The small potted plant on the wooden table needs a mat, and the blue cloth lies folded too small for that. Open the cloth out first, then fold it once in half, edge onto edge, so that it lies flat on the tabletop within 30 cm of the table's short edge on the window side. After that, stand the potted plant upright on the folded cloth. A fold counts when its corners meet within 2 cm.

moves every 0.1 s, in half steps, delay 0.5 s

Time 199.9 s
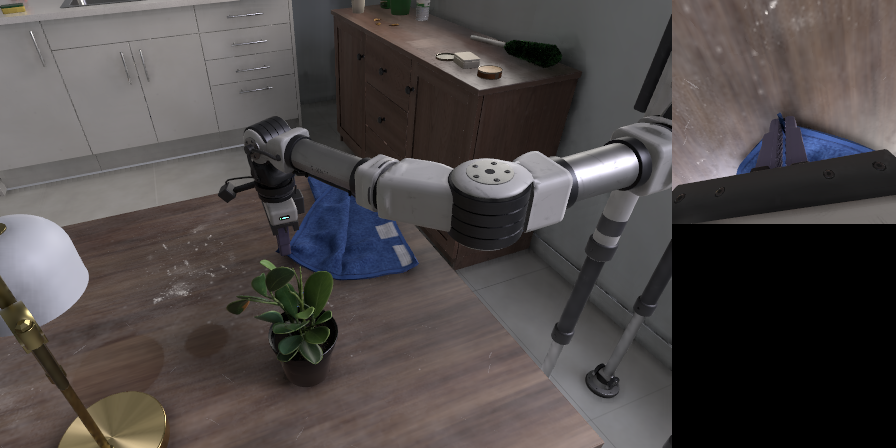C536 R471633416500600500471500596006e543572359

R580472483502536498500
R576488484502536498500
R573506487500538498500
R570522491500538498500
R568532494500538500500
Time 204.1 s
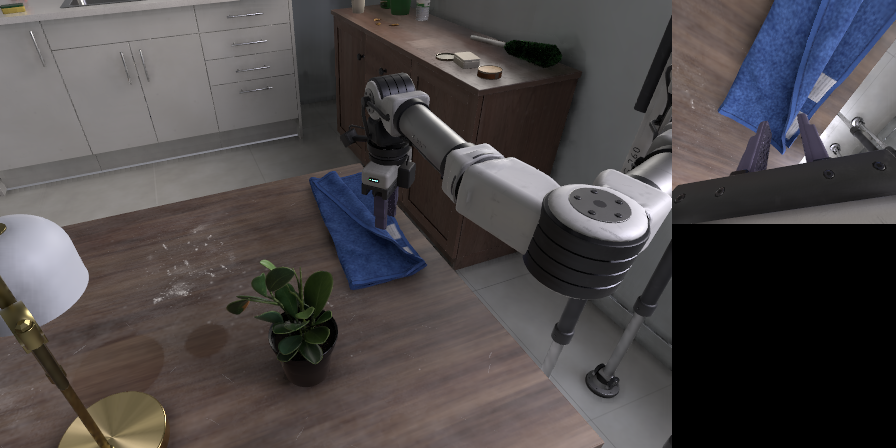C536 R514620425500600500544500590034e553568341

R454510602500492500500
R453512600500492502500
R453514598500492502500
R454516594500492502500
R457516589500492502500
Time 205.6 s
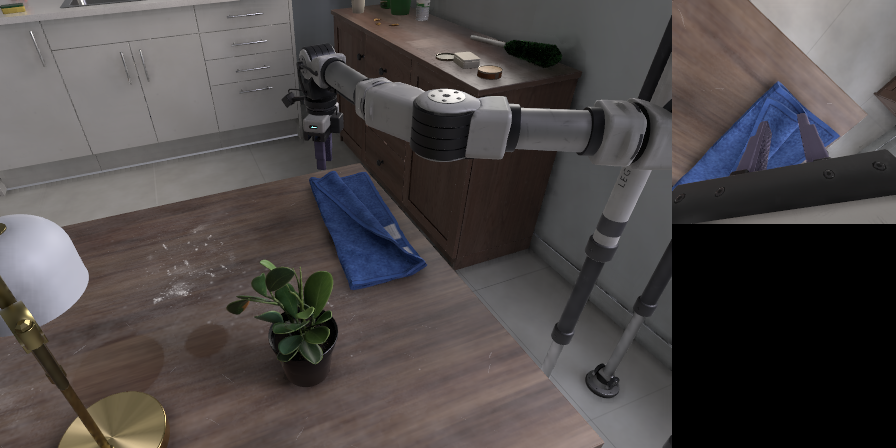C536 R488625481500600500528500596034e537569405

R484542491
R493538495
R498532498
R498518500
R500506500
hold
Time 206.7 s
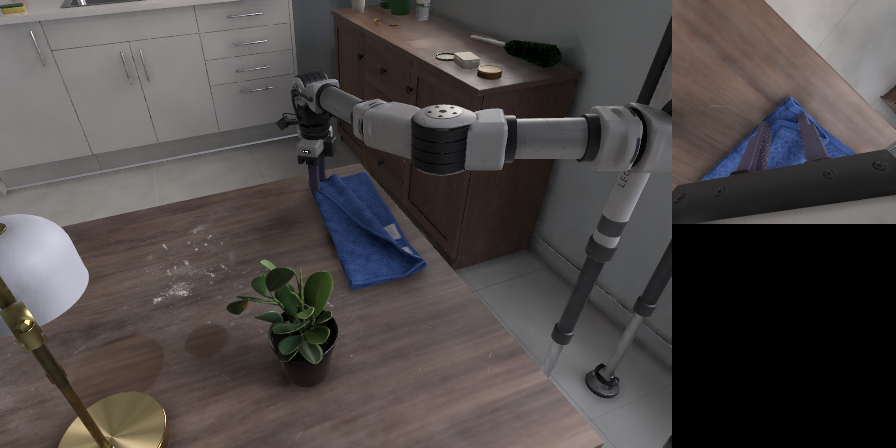C536 R483638478500600500529500596034e537575406

R500502500500500500490
R500502500500500500490
R500502500500500500490
hold
R500500500500500500490
R500500500500500500493
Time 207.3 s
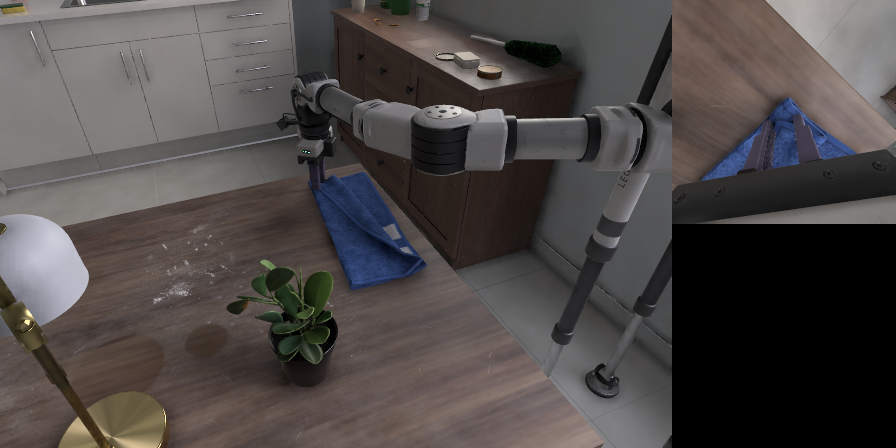C536 R483638478500600500529500596024e537575406

R500500500500500500493
R500500500500500500493
hold
hold
hold
hold
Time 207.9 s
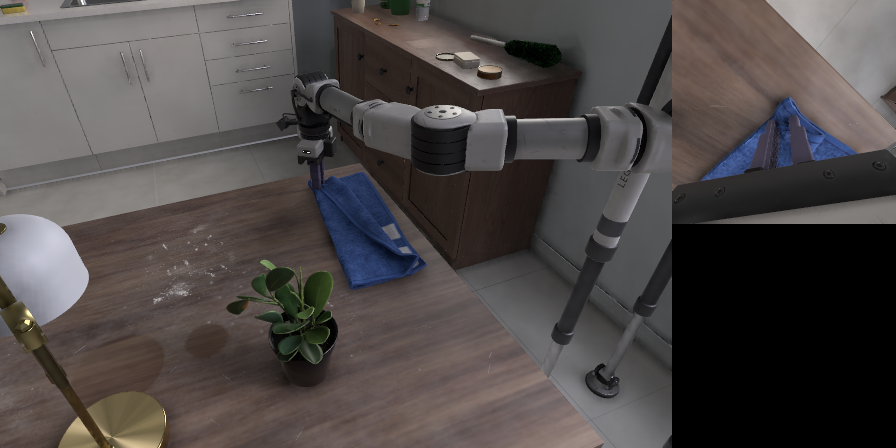C536 R484638478500600500528500596014e537575406

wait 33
R500498500
R508484501500498500500
R516468501500496500500
R520460500500496500500
R516464501500496500500
R510480500
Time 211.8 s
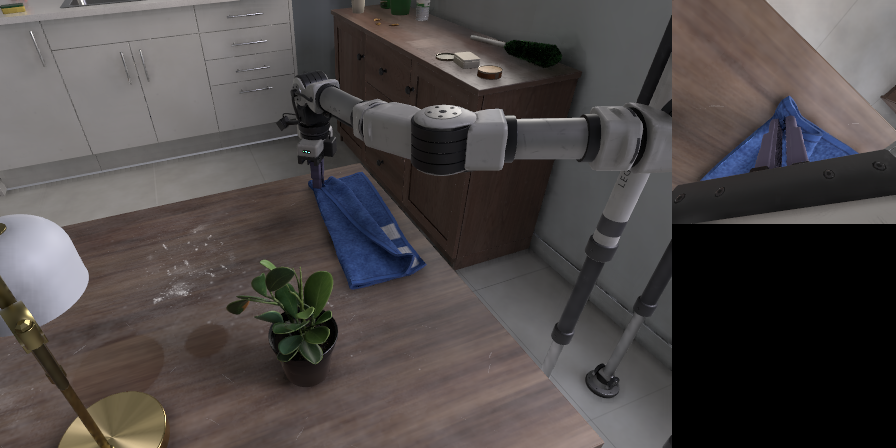C536 R484638478500600500529500596007e537575406

hold
hold
hold
R484512499
R466524494
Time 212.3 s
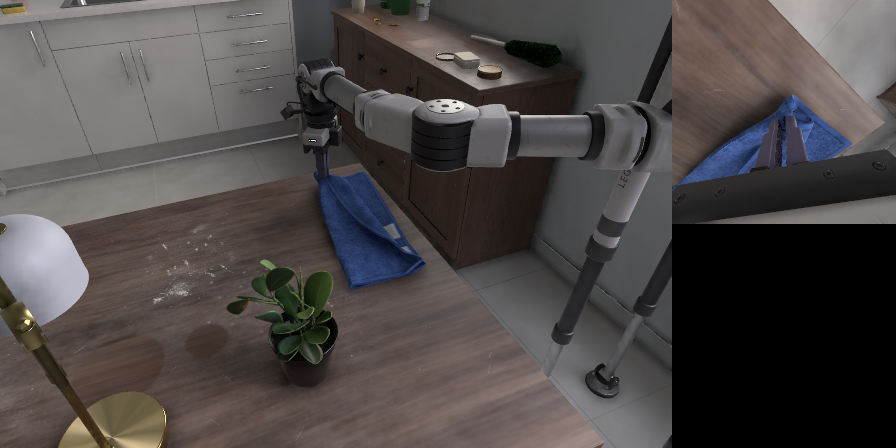C536 R487630479500600500526500597007e536571403

R458528491
R459524489
R461518489
R465514488500500502523
R478508492
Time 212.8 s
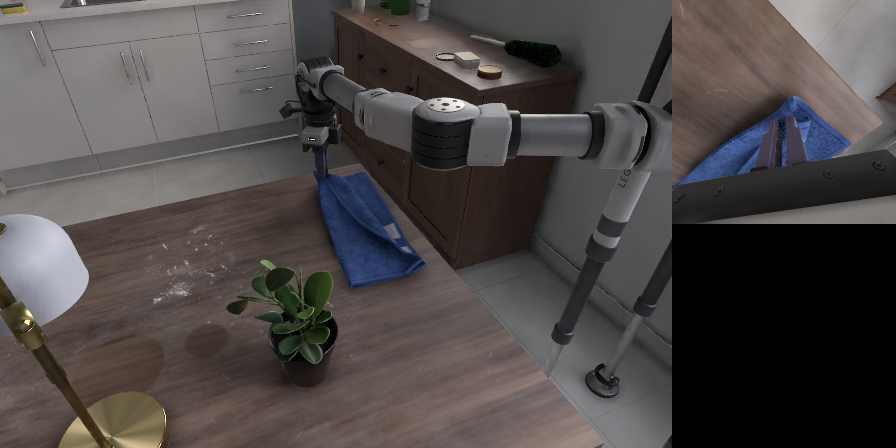C536 R484632478500600500526500597007e537572404

hold
R498500500
R498500500500498500500
hold
R502496500
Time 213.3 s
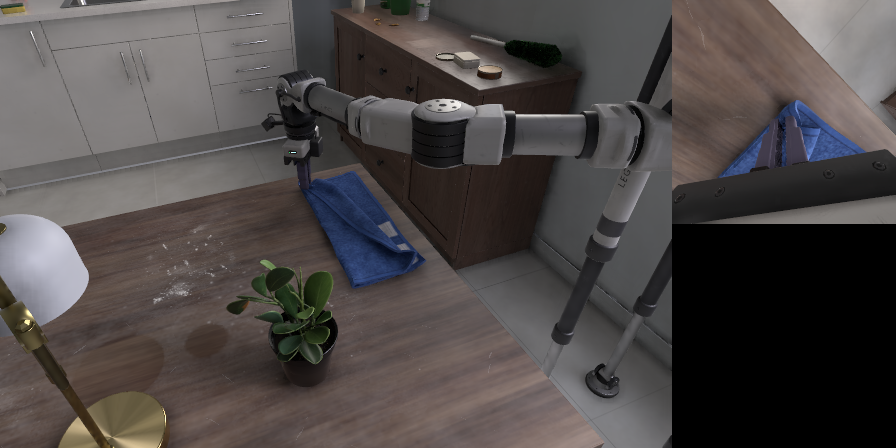C536 R475637475500600500526500597007e537574410

R504482497
R507464495
R511450494
R511448494
R509454494
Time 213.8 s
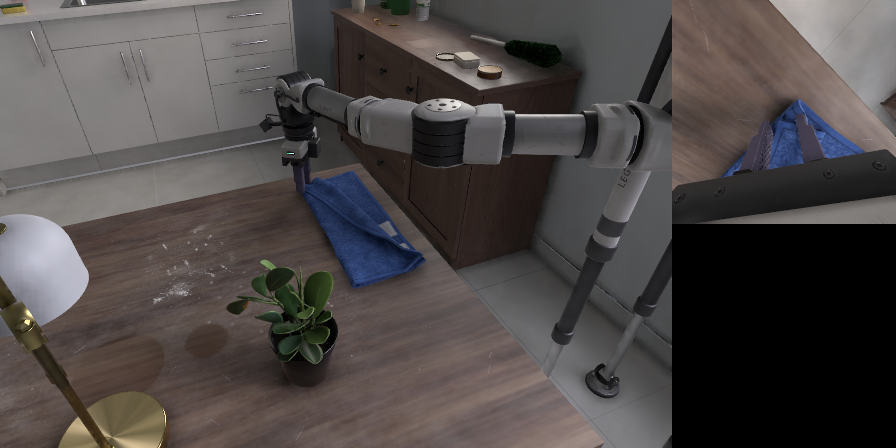C536 R475636475500600500525500597030e537574410

R508464497
R504480497
hold
R502500500
hold
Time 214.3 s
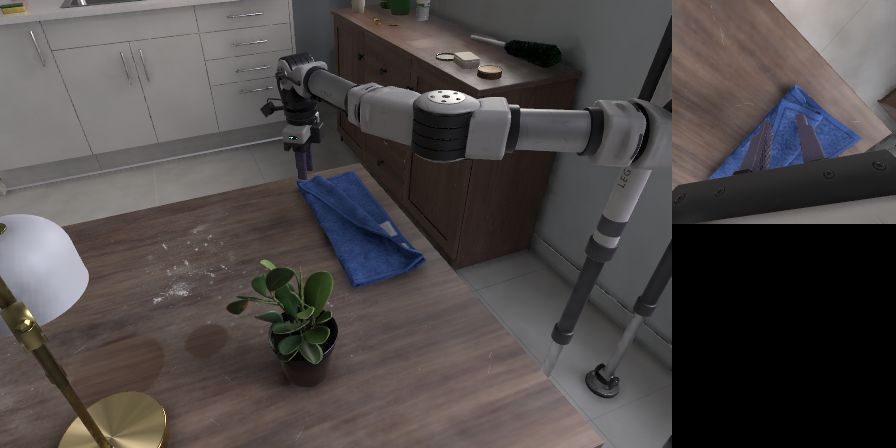C536 R478625474500600500525500597030e537568405

R500500500
R498502500500498500504
R498504502500490500500
R498508502500478500500
R497512505500466500500
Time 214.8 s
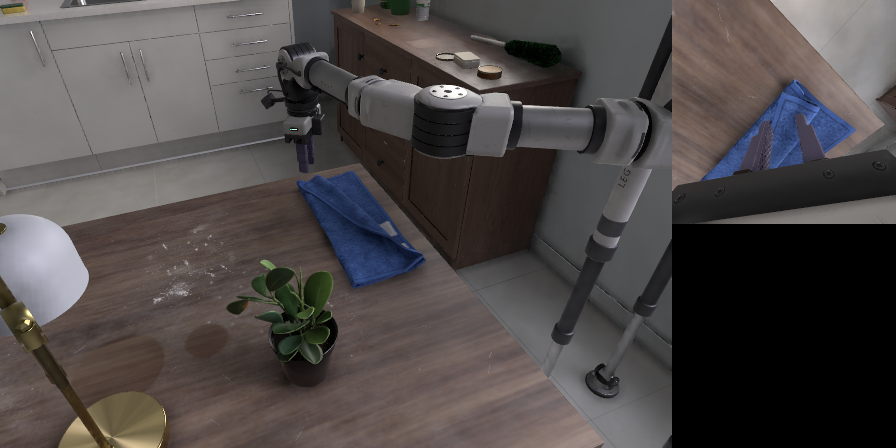C536 R478622473500600500525500597030e537567404

R495516505500456500500
R495516505500450500500
R495516507500450500500
R495516507500452500500
R495514505500458500500
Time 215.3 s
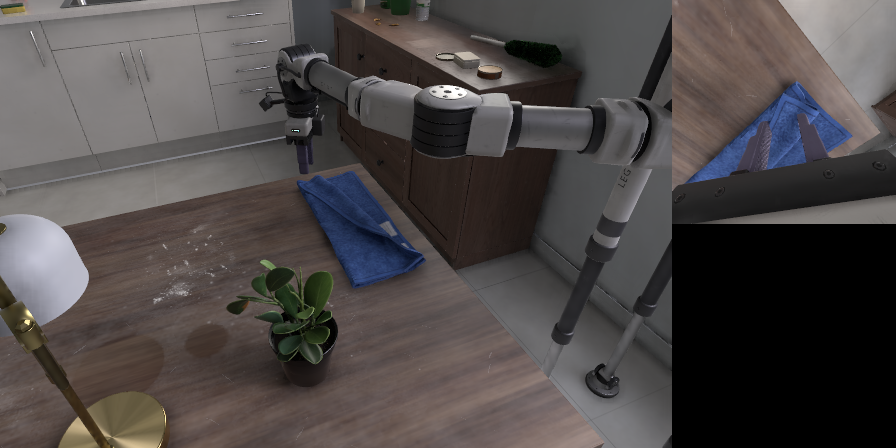C536 R478624474500600500510500599034e537568406

R494512503500468500500
R496508503500476500500
hold
hold
R500500500
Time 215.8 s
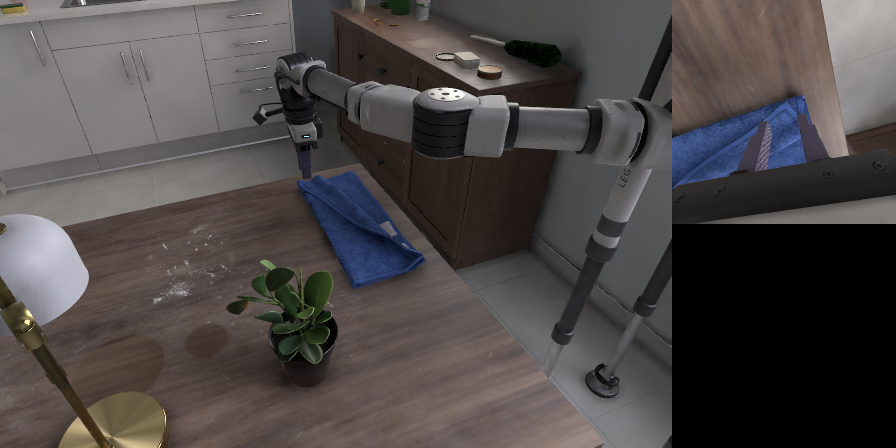C536 R476628475500600500467500594034e537570409

hold
R500504500
R499518496
R499532494
R499536494
R500532498
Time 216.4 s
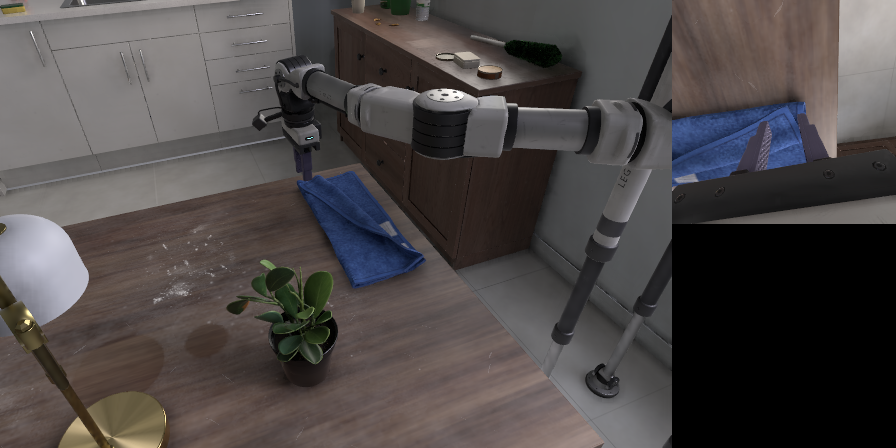C536 R476629476500600500457500590034e537570410

R502520500
hold
R500500500
R500500500500498500490
R500500500500498500490
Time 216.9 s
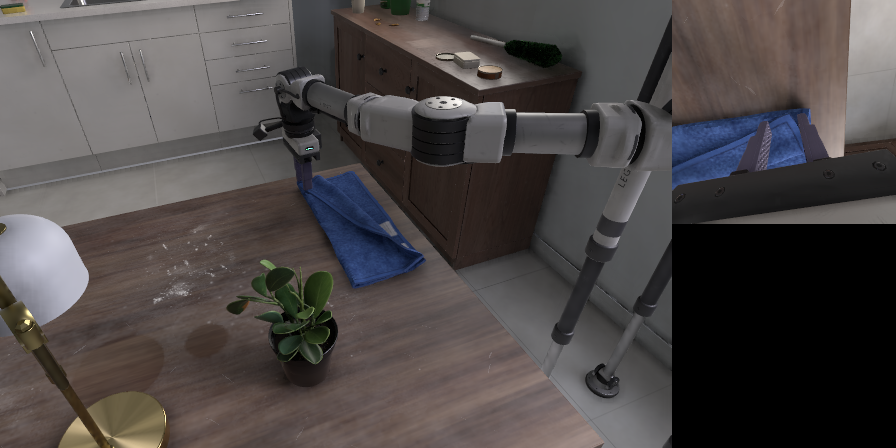C536 R476636475500600500458500591034e537574409

R500500500500500500490
hold
R500500500500500500490
R500500500500500500490
R500500500500500500490
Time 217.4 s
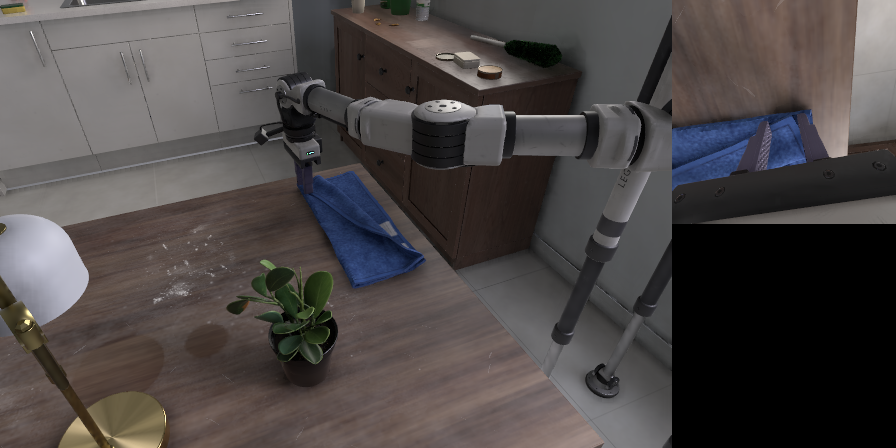C536 R476637475500600500457500590034e537574409

R500500500500500500490
R500500500500500500490
R500500500500500500493
R500500500500500500493
R500500500500500500494
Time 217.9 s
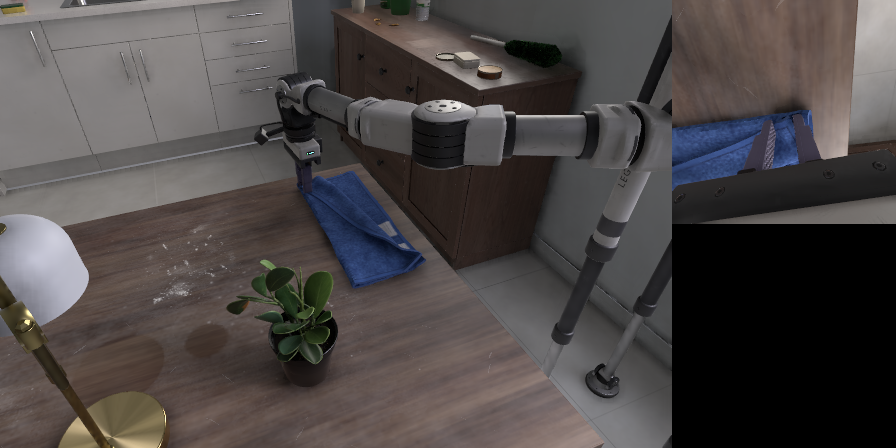C536 R476637475500600500457500590021e537574409

hold
hold
hold
R500500502500500500490
hold
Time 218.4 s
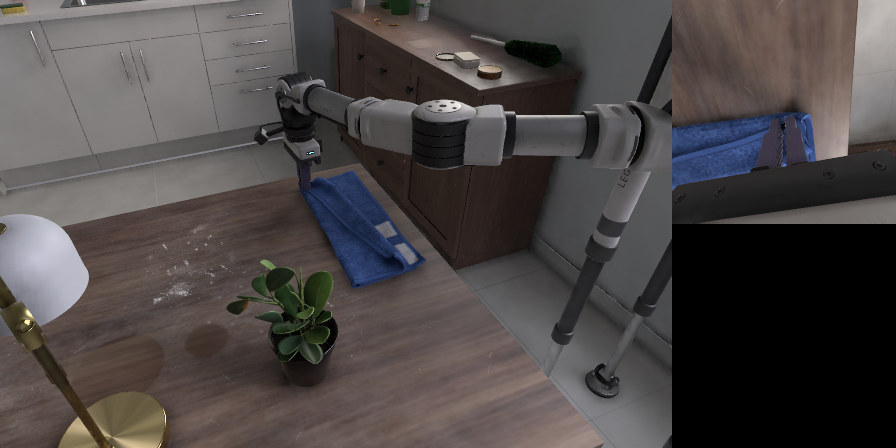C536 R476637475500600500457500590006e537574409

hold
R500498500
R507484503
R515468505e498492488
R518462507
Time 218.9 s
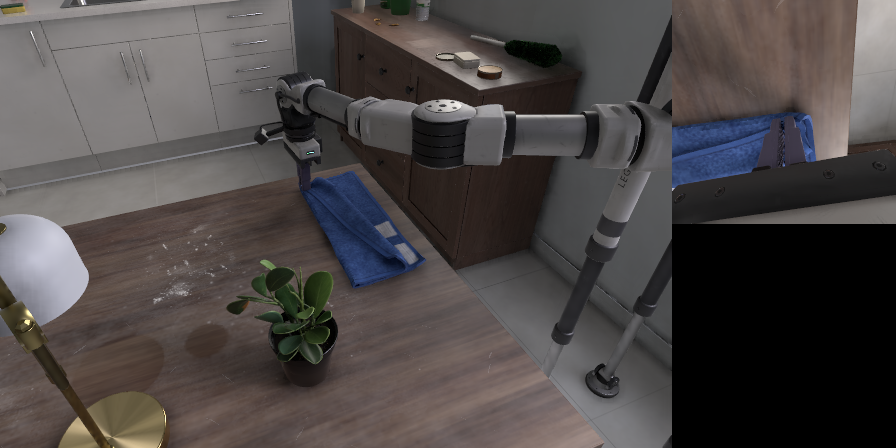C536 R476637475500600500457500590004e537574409

R515468505
R509480502
hold
hold
hold
R518492509500496500500
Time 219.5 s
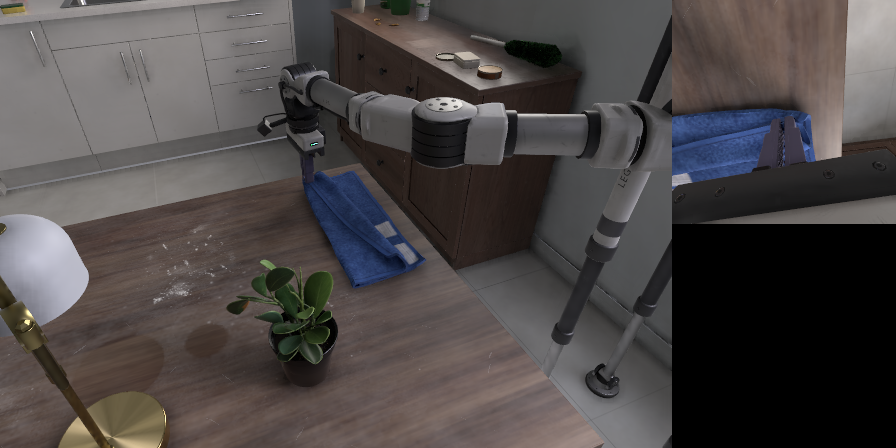C536 R479630476500600500457500590004e537572407

R536486518500490500500
R547486522500488500500
R549494522500486500500
R545508522500486500500
R538520521500488500500
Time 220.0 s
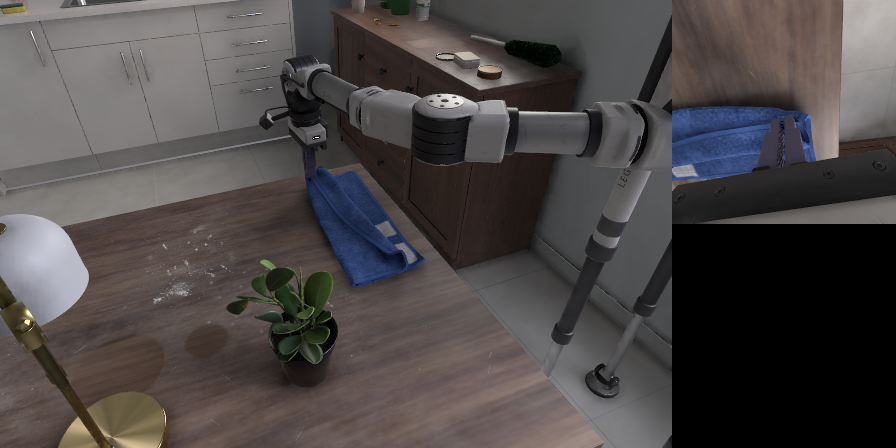C536 R481629477500600500456500590004e537571406

R532526519500488500500
R525524514500490500500
R516514507
R507506503502498498500
hold
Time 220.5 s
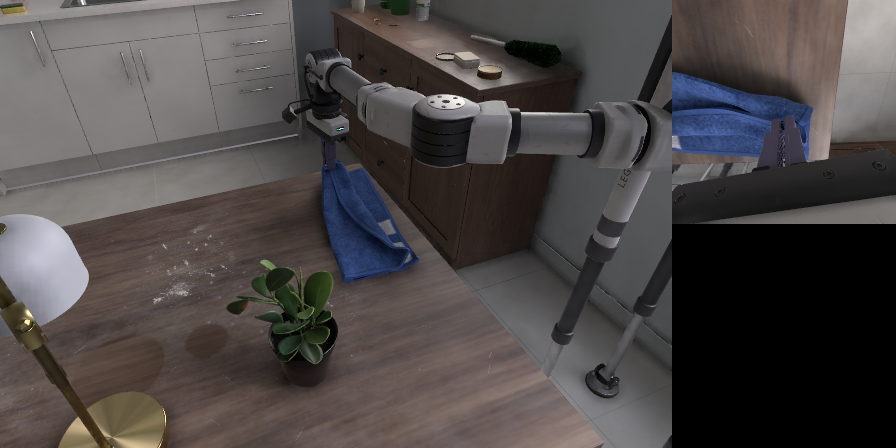C536 R492629483500600500446500584004e536571404

R500500500500498500500
hold
hold
hold
hold
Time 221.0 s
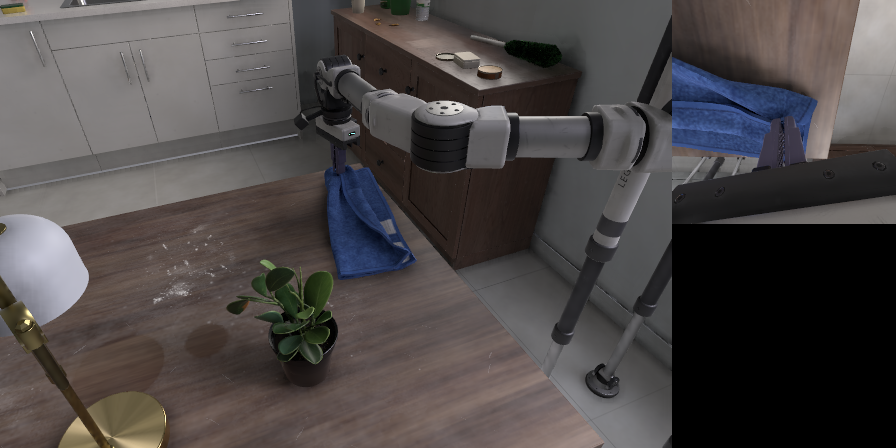C536 R496632485501600500442500582004e536573404

hold
hold
R480500491500508500500
R460500483500514500500
R447502475500518500500
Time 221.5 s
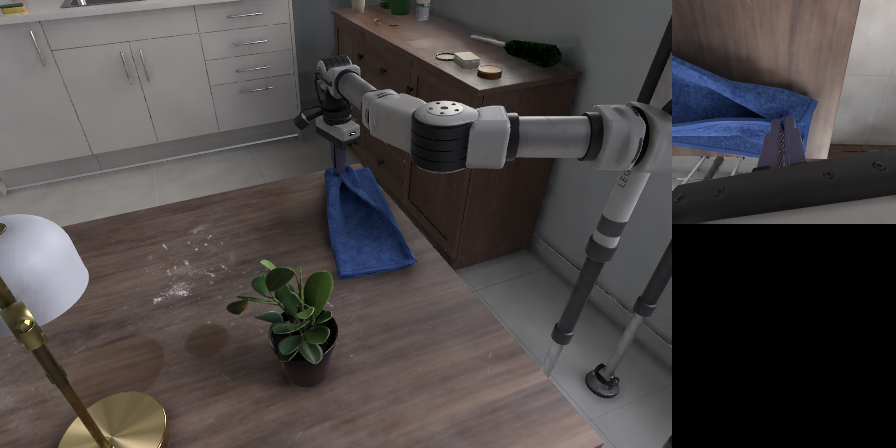C536 R496632485500600500442500581004e536573404

R444502474500520500500
R447504475500516500500
R451508478500510502500
R456512480500506502500
R458514479
R462512481
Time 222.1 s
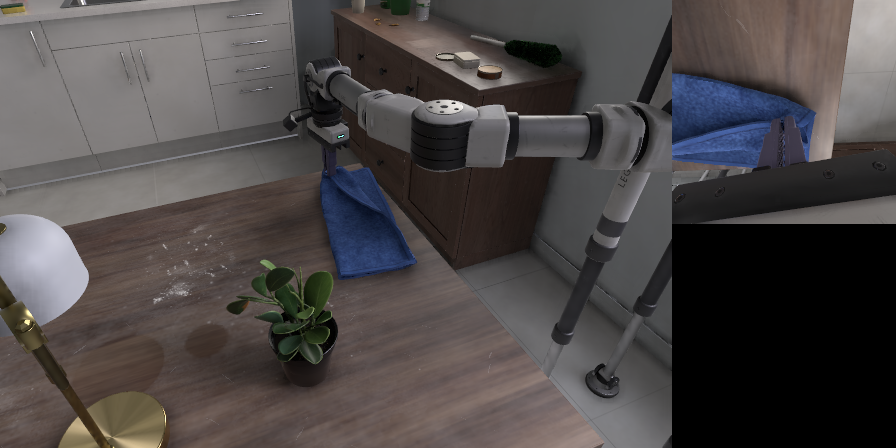C536 R488632481500600500451500587004e537573405

R469510483500500500530
R482506489
hold
hold
hold
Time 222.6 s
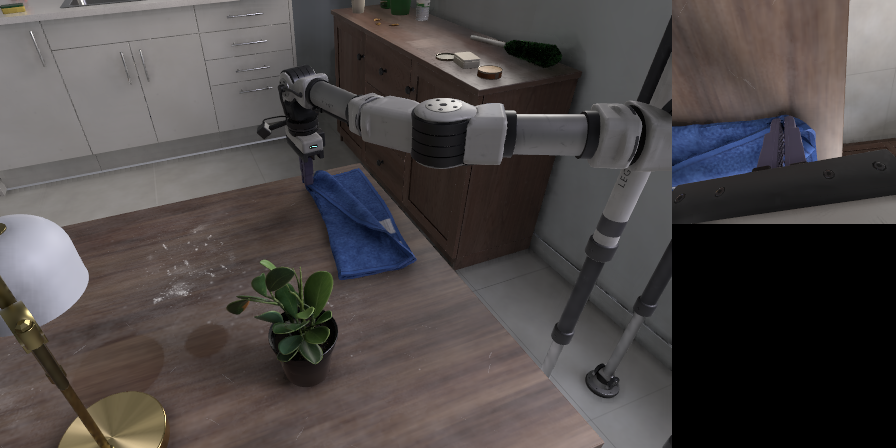C536 R475635475500600500457500590004e537574409

hold
hold
hold
R500498500
R503484504
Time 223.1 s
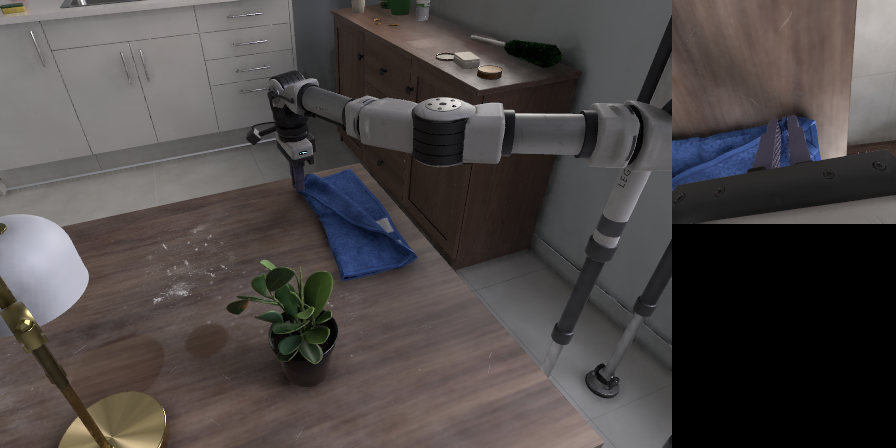C536 R472636473500600501457500590025e538574411

R507466505
R509452506
R511450506
R509456504
R507466505
R505482503
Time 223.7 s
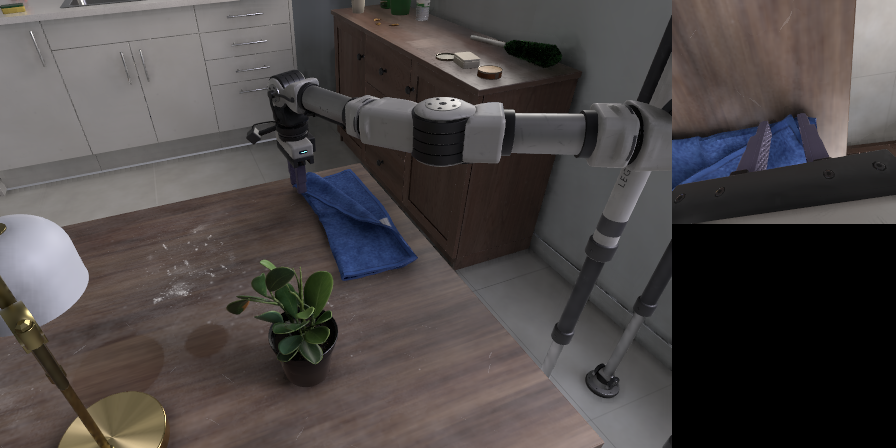C536 R473632473500600500457500590034e537572410

hold
hold
R500500500
R498504500500502500495
R490522500500504500500
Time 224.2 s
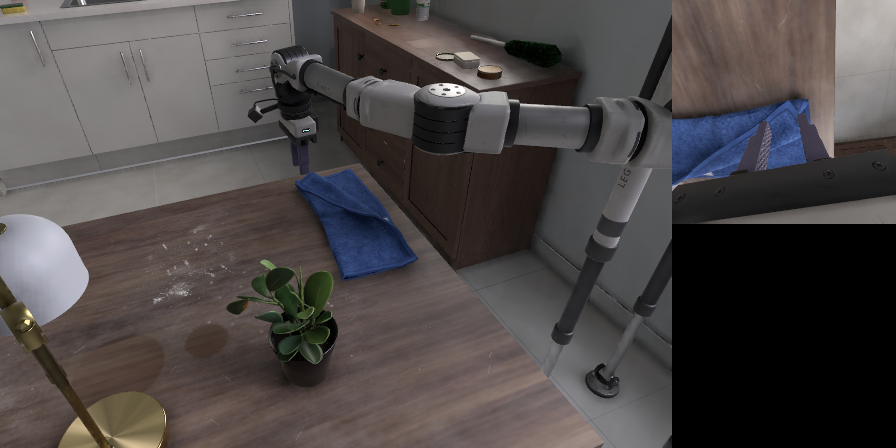C536 R475623475500600501457500590034e537567409

R482544499500506500500
R482552501498508500500
R486548501
R494540501500502502500
R498534500
R500520500
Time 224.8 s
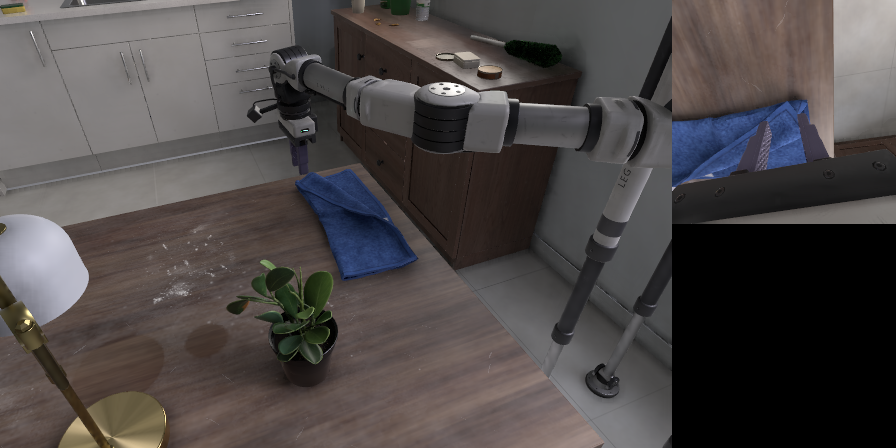C536 R473627475501600500459500591029e538570412

R500506500
hold
R500500500500500500490
R498500500500500500490
R500500500500500500490
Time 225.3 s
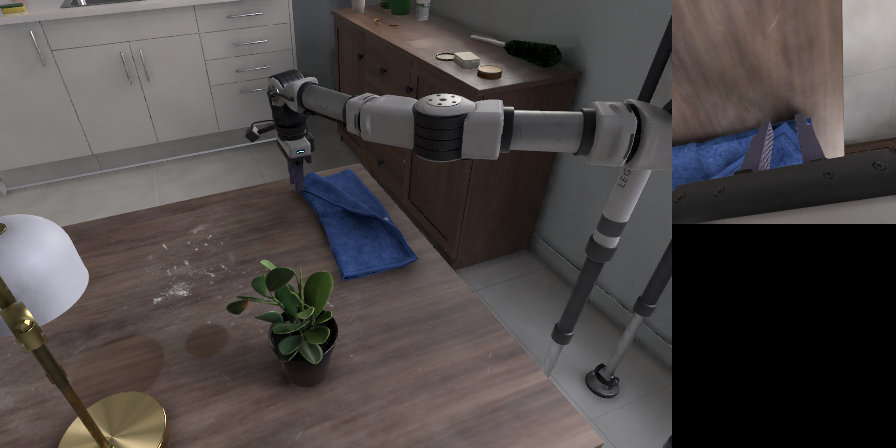C536 R471637475500600500462500592029e538574414

hold
R500500500500500500490
R500500500500500500490
R500500500500500500490
R500500500500500500490
R500500500500500500493
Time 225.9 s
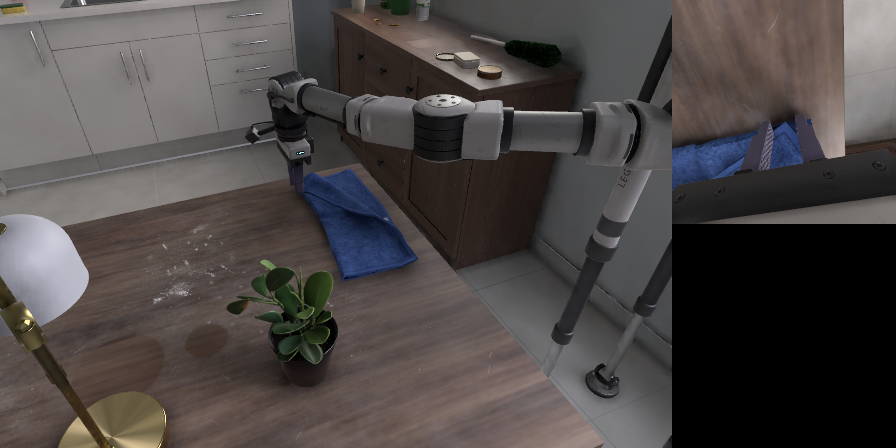C536 R471637475500600500462500592019e538574414

hold
hold
hold
R500500500500500500495
hold
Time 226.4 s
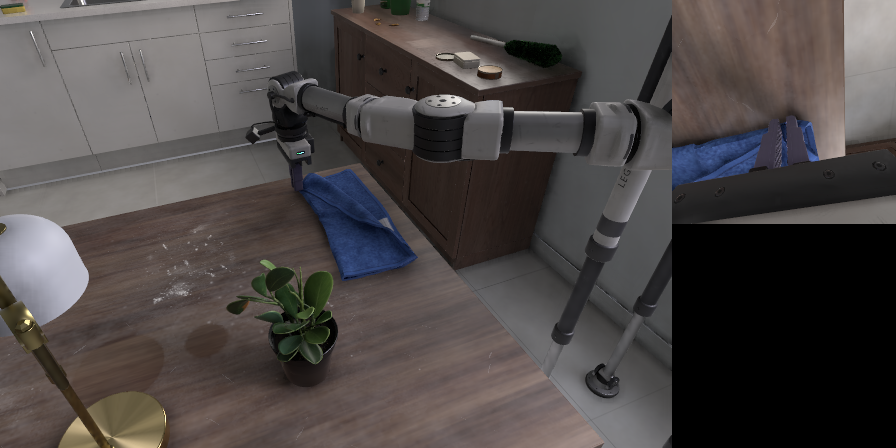C536 R471637475500600500462500592008e538574414

R500498500
R505486503
R511474504
R515468505
R513472504
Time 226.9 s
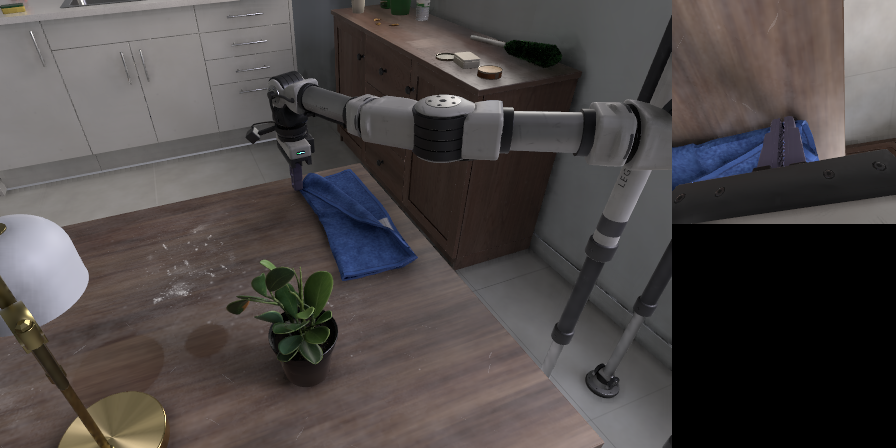C536 R471637475500600500461500592003e538574414

R509484502
hold
hold
hold
R494514499
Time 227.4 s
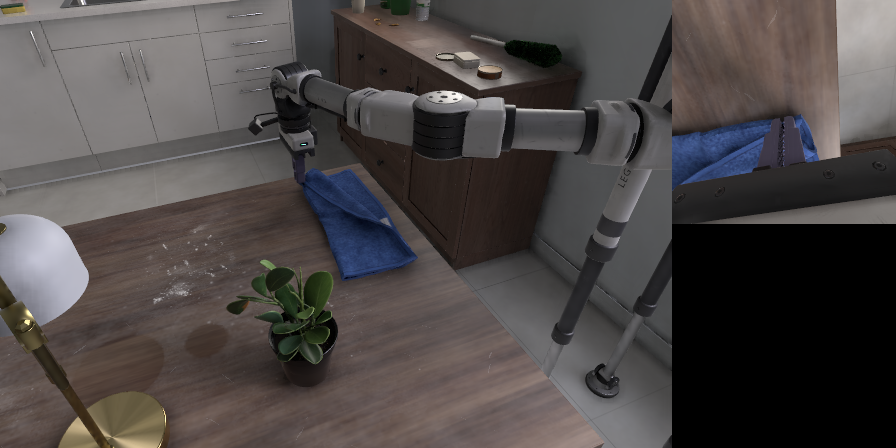C536 R474631476500600500461500592003e538571412

R487526496
R485530495
R487526494500502500533
R493516497
R498506498500500500500
hold
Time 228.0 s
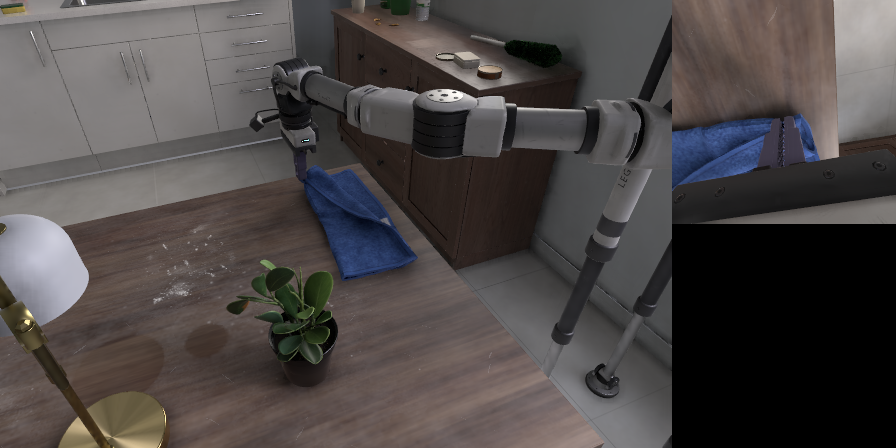C536 R473632475500600500461500592003e538572413

R500500500
hold
hold
hold
hold
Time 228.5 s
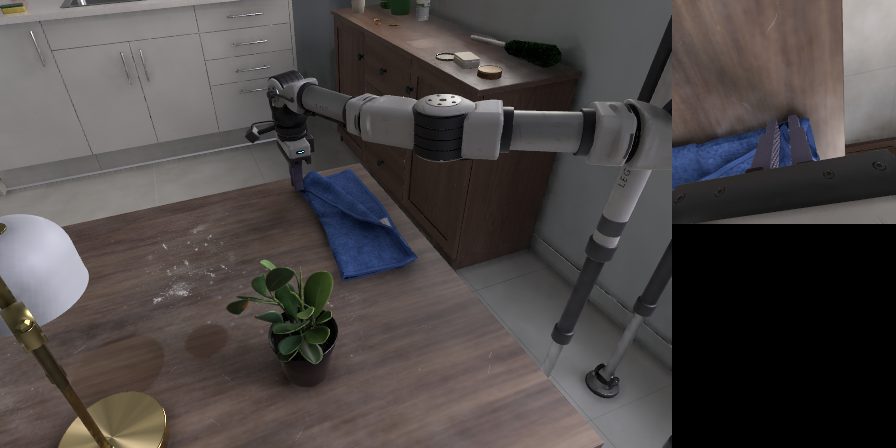C536 R471636475500600500462500592027e538574414

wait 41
R500496500
R502482502
R505466503500498500500
R507470505500486500500
R507482507500472500500
R509492506500466500500
R509492506500466500500
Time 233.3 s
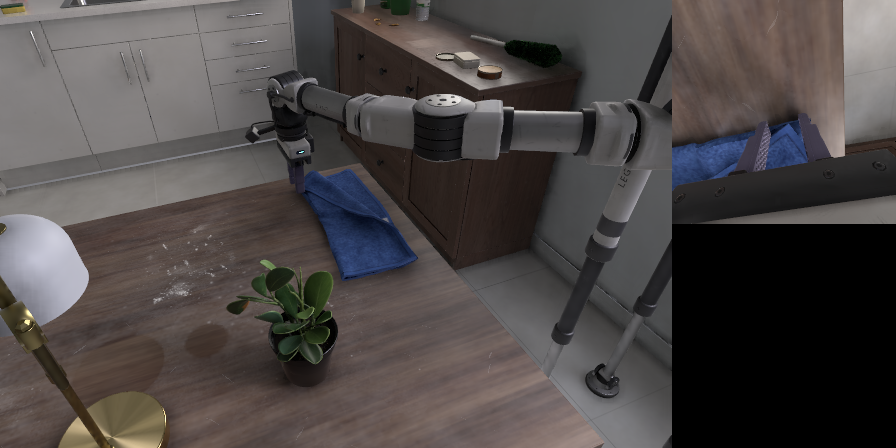C536 R471636475500600500462500592036e538573414

R509492506500466500500
R507494507500466500500
R507496507500470500500
R507496505500476500500
R505496503500486500500
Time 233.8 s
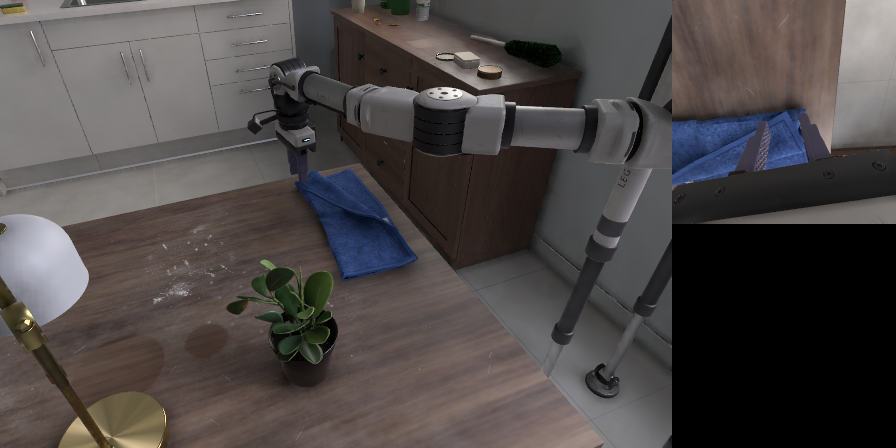C536 R473630476500600500444500583036e538571413

hold
hold
hold
R502520498495504495500
R506538497492506491500
